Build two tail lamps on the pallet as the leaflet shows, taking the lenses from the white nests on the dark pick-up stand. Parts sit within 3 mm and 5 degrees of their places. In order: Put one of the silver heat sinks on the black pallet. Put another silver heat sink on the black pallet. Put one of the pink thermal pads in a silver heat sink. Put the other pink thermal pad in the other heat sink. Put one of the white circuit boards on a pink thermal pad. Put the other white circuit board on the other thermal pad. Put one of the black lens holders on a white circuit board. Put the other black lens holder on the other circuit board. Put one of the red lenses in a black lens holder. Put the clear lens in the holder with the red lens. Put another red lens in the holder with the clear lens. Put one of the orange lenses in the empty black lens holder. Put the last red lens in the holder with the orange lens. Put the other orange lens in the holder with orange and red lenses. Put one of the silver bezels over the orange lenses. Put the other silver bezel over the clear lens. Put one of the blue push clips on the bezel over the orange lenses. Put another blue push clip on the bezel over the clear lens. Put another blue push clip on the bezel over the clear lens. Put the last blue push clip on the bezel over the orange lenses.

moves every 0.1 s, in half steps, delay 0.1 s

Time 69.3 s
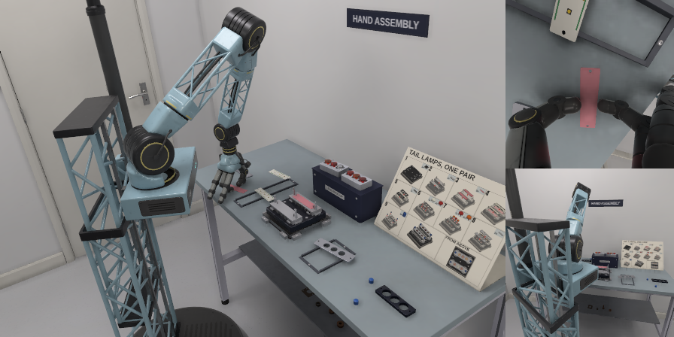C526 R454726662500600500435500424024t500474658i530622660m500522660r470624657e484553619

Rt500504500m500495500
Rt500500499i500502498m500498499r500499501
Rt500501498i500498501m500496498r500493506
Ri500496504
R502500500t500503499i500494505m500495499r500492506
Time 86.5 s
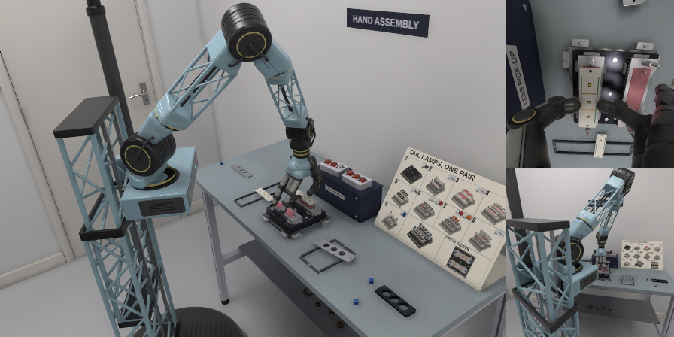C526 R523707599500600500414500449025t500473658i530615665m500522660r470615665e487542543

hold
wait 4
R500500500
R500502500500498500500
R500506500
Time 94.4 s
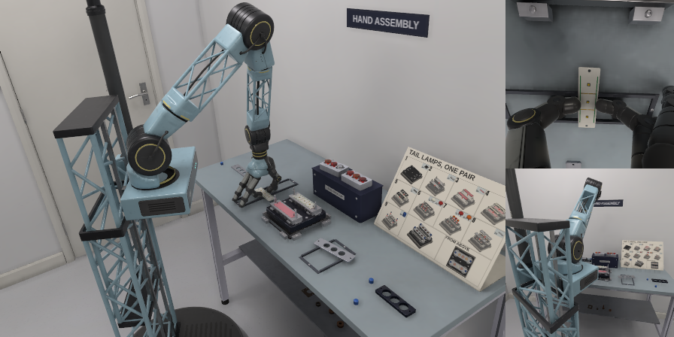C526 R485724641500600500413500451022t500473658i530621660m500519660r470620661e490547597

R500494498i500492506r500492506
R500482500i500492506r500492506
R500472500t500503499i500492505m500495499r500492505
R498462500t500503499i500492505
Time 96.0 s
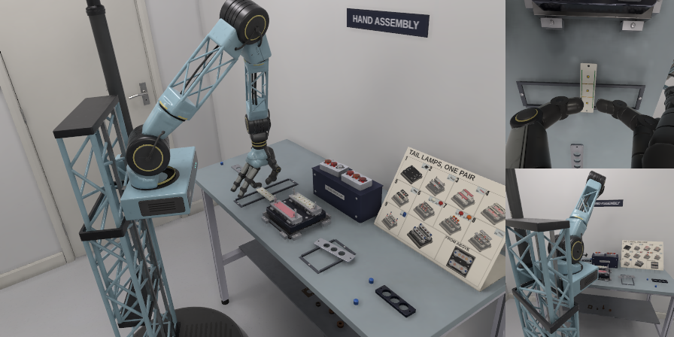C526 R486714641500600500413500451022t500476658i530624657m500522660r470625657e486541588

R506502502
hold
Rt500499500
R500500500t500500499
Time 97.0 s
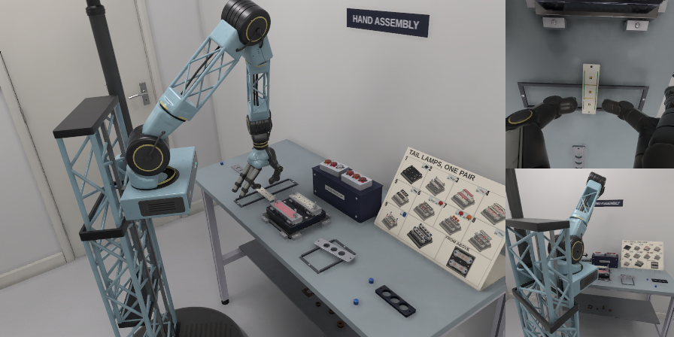C526 R487714641500600500413500451038t500468658i530624657m500530660r470625657e487542588

R498538498
R498538498
R500532500
R500520500
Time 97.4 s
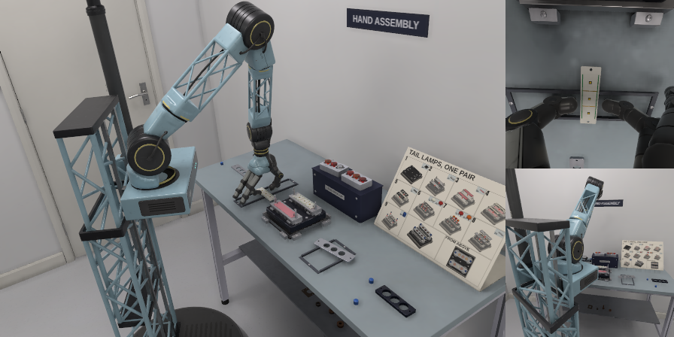C526 R487723641500600500413500451038t500468658i530624657m500530660r470625657e490546594

R500510498
hold
hold
R500500500
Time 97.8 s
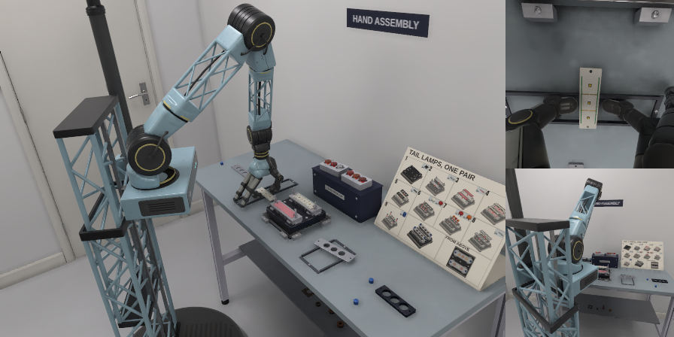C526 R487725641500600500413500451038t500468658i530624657m500530660r470625657e490548597

hold
Rt500502500m500498499
Rt500505500m500495499
Rm500495500
Rt500504500m500495500
Rt500503500m500495500
Rm500495500
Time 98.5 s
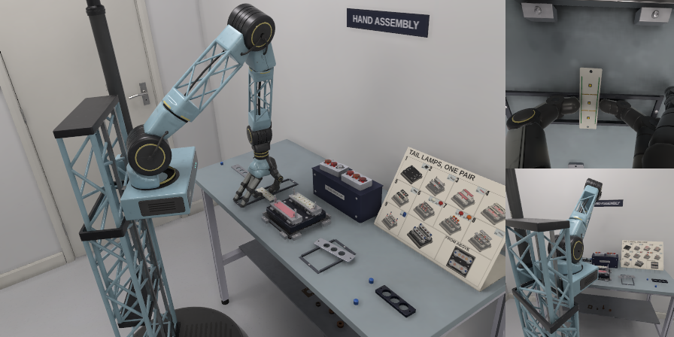C526 R487725641500600500413500451029t500472658i530624657m500525660r470625657e490548597

Rt500503500m500495500
Rt500499500i500500501m500499500
Rt500501499i500498502m500496498r500497503
Ri500493506r500493506
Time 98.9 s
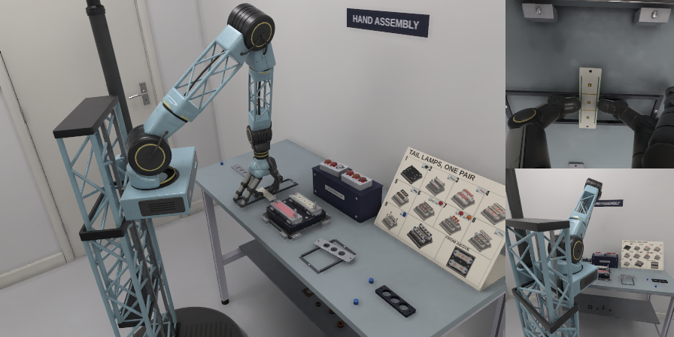C526 R487725641500600500413500451025t500473658i530625656m500522660r470625657e490548597

Rt500503499i500493506m500495498r500492507
R500498500i500492506m500496499r500492506
R500494500i500492506r500494505
R500484500i500492506r500495504
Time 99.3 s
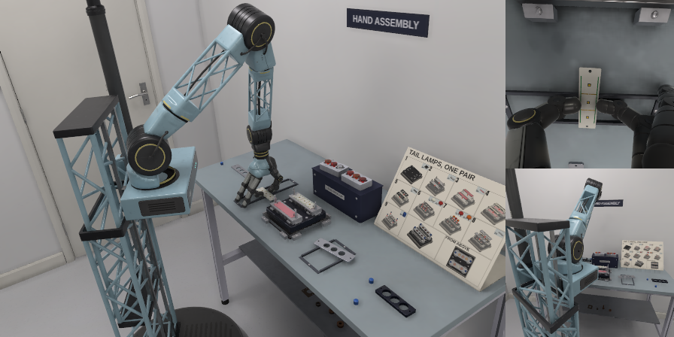C526 R487725641500600500413500451022t500474658i530616664m500520659r470616665e490548597

R500472500t500503499i500492505m500496499r500495504
R500462498i500493505r500498501
R500456498
R500464500i500495503
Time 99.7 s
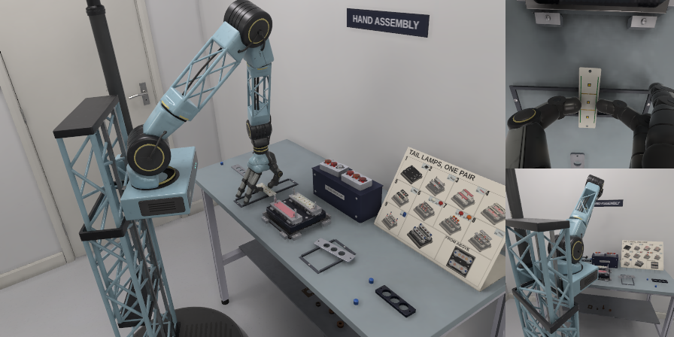C526 R487718641500600500413500451022t500474658i530607670m500520660r470610669e488544593

R500476500i500499500
hold
Ri500499500
hold
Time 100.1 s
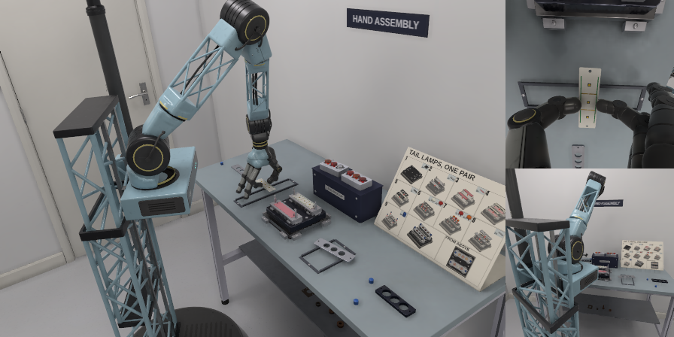C526 R487714641500600500413500451022t500474658i530605671m500520660r470607671e486541588

hold
R502494492r500506496
R505486480i500502499m500497499r500507495
R510474462i500504498r500508495
R517462447t500502499i500506497r500506495
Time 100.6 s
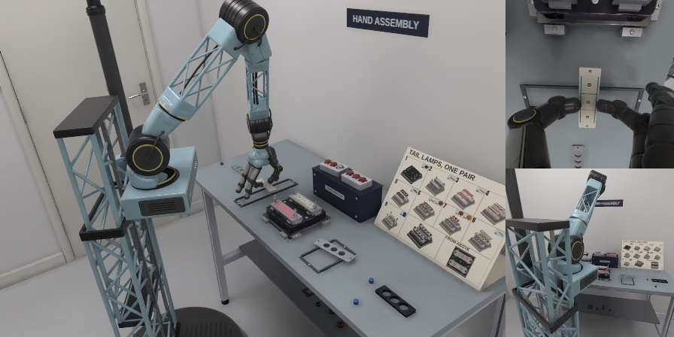C526 R488712638500600500413500451022t500474658i530604672m500520660r470610669e486540586

R520456433i500506497r500505496
R522452423i500505497m500498499r500501499e462462420
R524458417i500503497r500498501e462466418
R525466413500498502500i500503498r500499501e466474416
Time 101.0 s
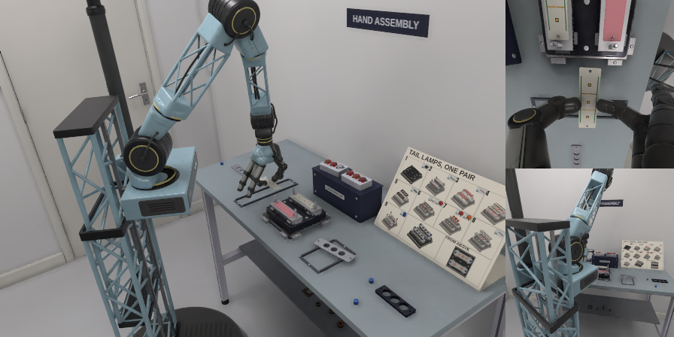C526 R492702624500600500413500451022t500474658i530611668m500520660r470615665e480532571

R529478407i500503498e474482419
R529488401500498500500r500501499e478490423
R529498401i500501499r500501499
R529506407
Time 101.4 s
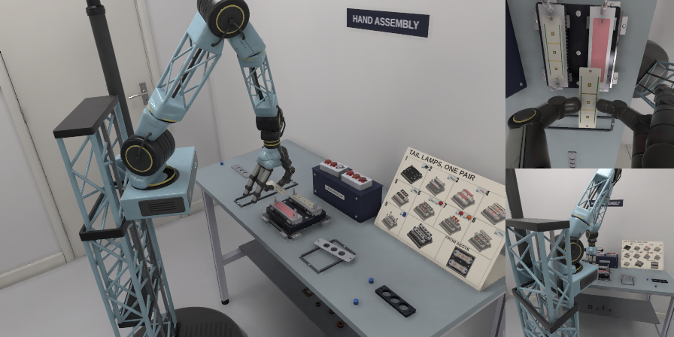C526 R499698604500600501414500449022t500474658i530614666m500520660r470614666e474528553

R524518423r500501499
R517528443
R512534465
R505534484
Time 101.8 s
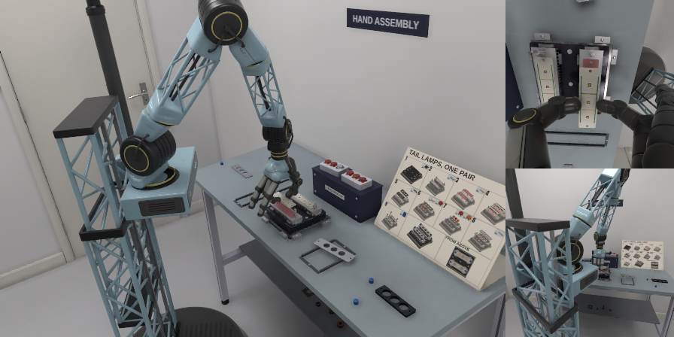C526 R504702589500600501414500449022t500474658i530614665m500520660r470615665e474530542

R500528496
R500516500
R500508500
hold
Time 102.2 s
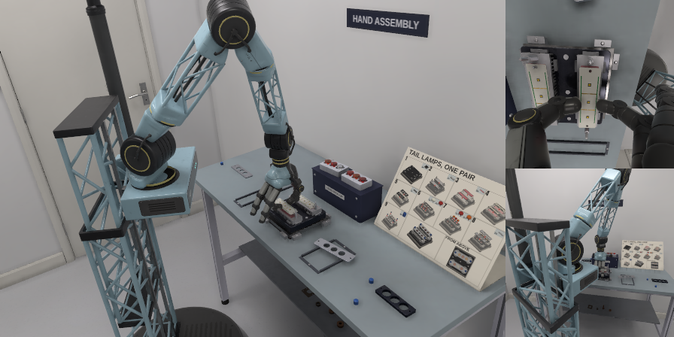C526 R504707588500600501414500449022t500474658i530614665m500520660r470615665e478533543

R500500500
hold
hold
hold
hold
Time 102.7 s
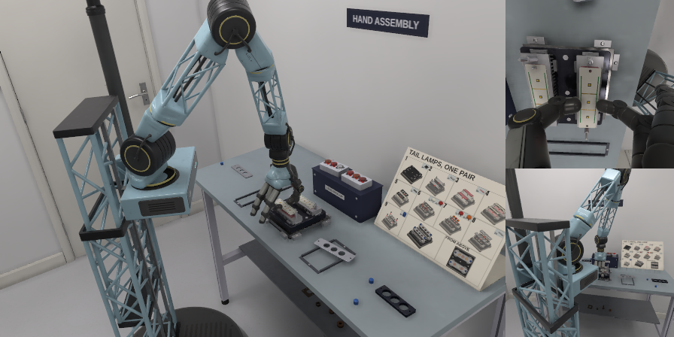C526 R504708588500600500414500449022t500474658i530615665m500520660r470615665e479534544

hold
R500500500500498500500
R500502502
R500504502
R500504500
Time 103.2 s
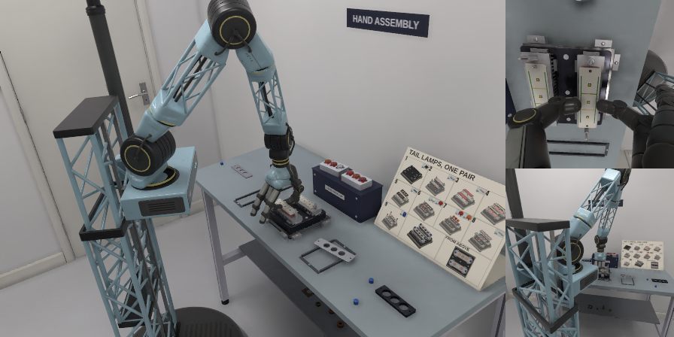C526 R504708588500600500414500449022t500474658i530615665m500520660r470615665e479534544

R500506500
R500508500
R500510500
R500510500
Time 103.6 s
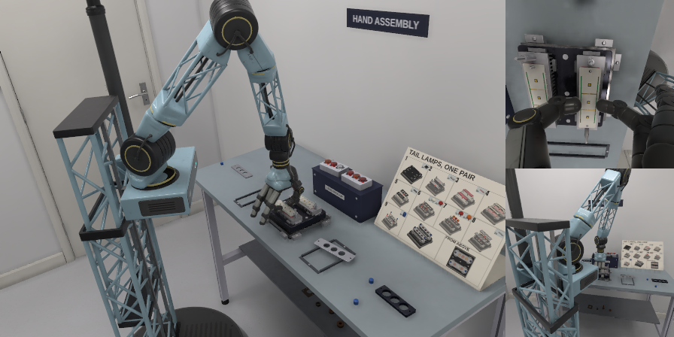C526 R504710588500600501414500449022t500475658i530614665m500520660r470615665e480535545

hold
hold
hold
Rt500501500m500499499
R500502498t500501500m500499500
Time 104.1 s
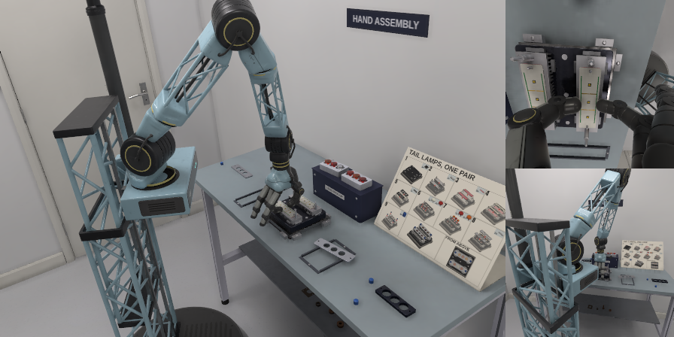C526 R504711588500600500414500449022t500475658i530615665m500520660r470615665e481535546

Rt500499500m500501500
hold
Rt500498500m500502500
Rt500497500m500502500
Rt500493501m500506500
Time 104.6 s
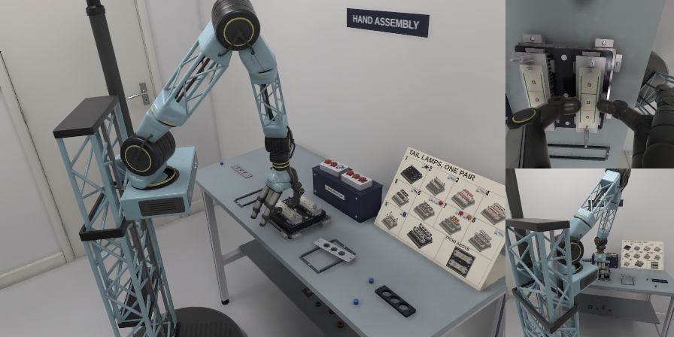C526 R504711588500600500414500449024t500474657i530615665m500522660r470615665e481535546

Rt500492501i500505496m500506500r500505496
Rt500496500i500508494m500505500r500507495
Rt500500499i500508494r500507494
Rt500502500i500505496r500505496
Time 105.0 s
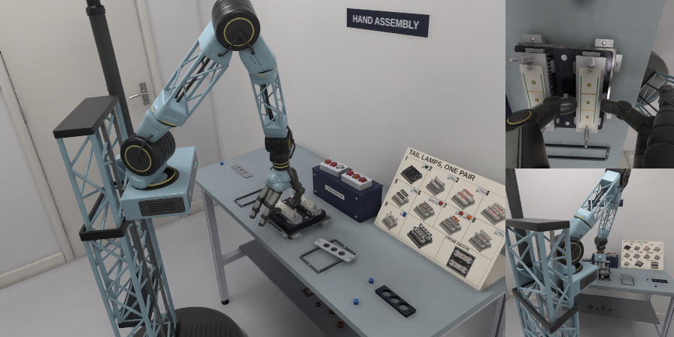C526 R504711588500600500414500449036t500468658i530619662m500527660r470619661e481535546

Ri500502498
Ri500501499r500504496
Ri500503498r500502498
Rr500502498
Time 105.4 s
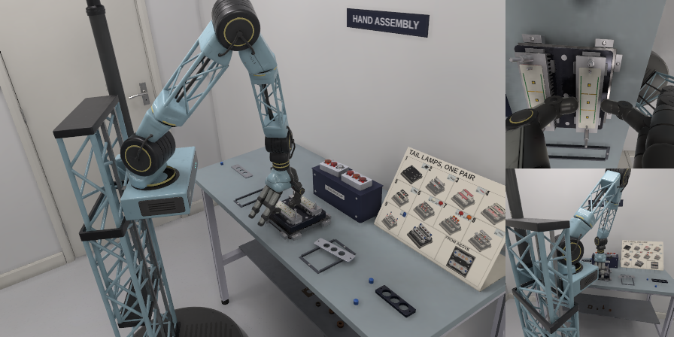C526 R504711588500600500414500449035t500469658i530622659m500528660r470623659e481535546

Ri500502498
hold
R500496500t500497500m500504500
R500486500t500495500m500505500r500503497
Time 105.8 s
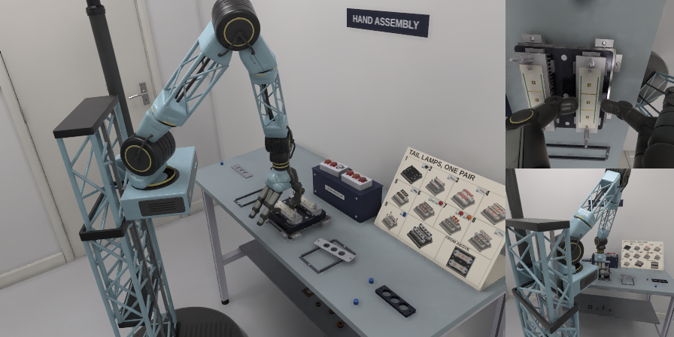C526 R504711588500600500414500449035t500469658i530625657m500528660r470623659e481535546

R500472500
R500456498500502500500
R502450494500506500500t500499500
R509452484500512500500
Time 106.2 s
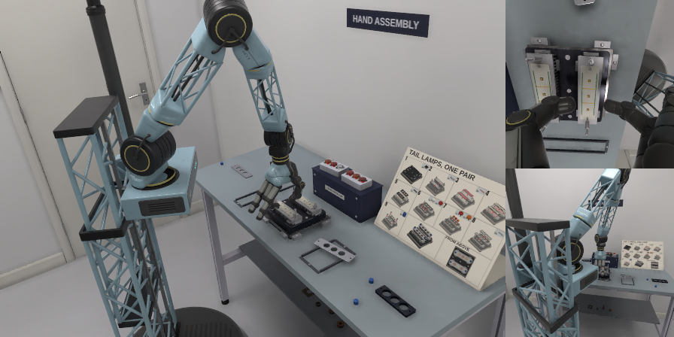C526 R504704587500600500414500450044t500465658i530625657m500533660r470622659e476532543

R515466475500520500500
R522482463500530502500
R526494459500536502500
R528500453500536500500
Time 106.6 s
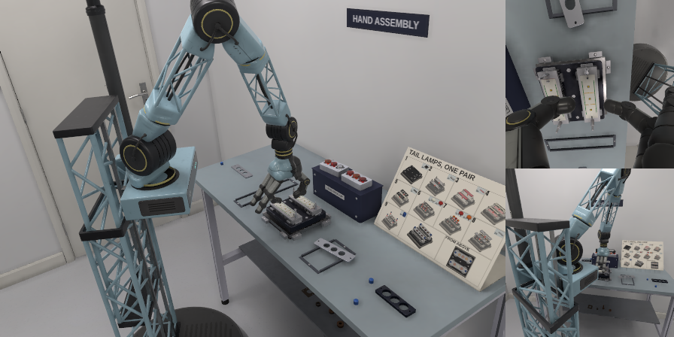C526 R508697581500600500406500466045t500465658i530625657m500533660r470622659e469528538

R528502453500538500500
R528502453500538500500
R528502453500538500500
R526502453500538500500
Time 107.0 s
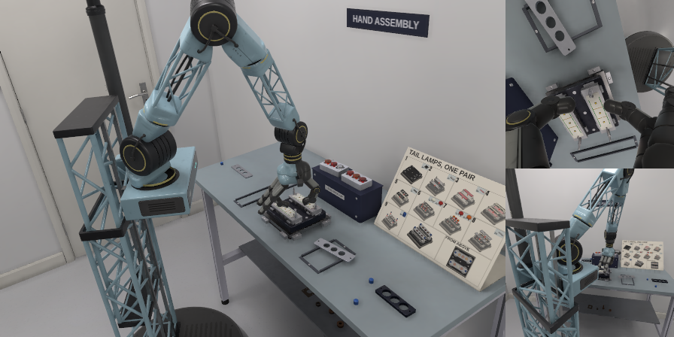C526 R514698573499600500400500490045t500465658i530625657m500533660r470622659e468529534

R528500453500538498500
R528500453500538498500
R528500453500538500500
R528502455500538500500
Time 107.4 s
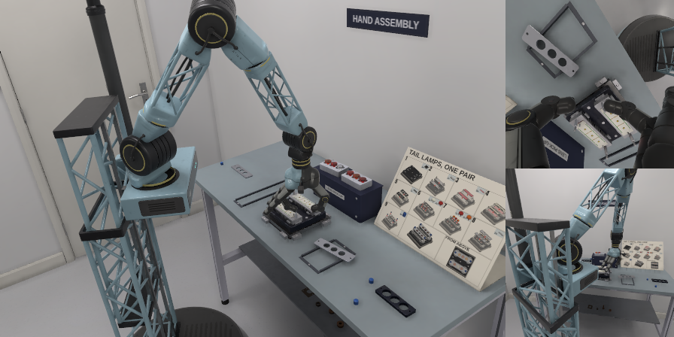C526 R521698562500600501403500523045t500465658i530625657m500533660r470622659e468529531

R528502453498538500500
R528500453498536500500
R526500453500536500500
R526502453500538500500
